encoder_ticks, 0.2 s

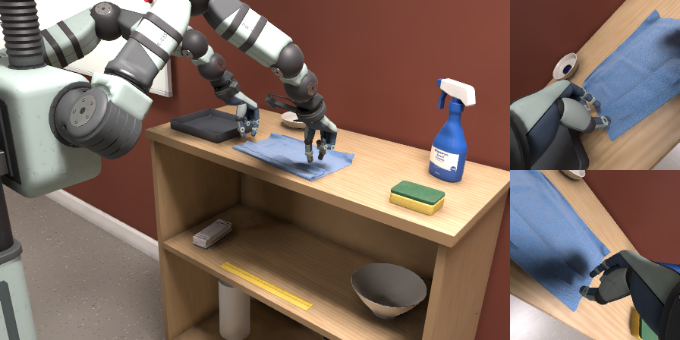R joints 140 -2 -37 103 -33 -7 -1, 533 -352 926, -9 2 -100, 99 -11 -10, 12, tips 13 22 104, 12 57 106, 6 36 63, -8 34 55. L joints 117 -8 63 71 51 -7 -7, 561 -117 922, -12 -19 -97, -99 12 10, 12, tips 13 -22 105, 13 -57 106, 5 -37 62, -8 -34 55. Torso joints 653. Camera -395 -964 1361, 70 60 -39, 65 -76 1
3641,2022,1631,3224,1676,1964,2042,12,13,22,104,12,57,106,6,36,63,-8,34,55,3380,1960,2766,2855,2624,1971,1968,12,13,-22,105,13,-57,106,5,-37,62,-8,-34,55,653

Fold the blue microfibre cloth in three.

3662,2008,1616,3319,1658,2110,1997,12,13,22,104,13,57,105,5,36,63,-8,34,55,3394,1986,2787,2970,2635,2119,2032,12,13,-22,105,13,-57,106,6,-37,63,-8,-34,55,654
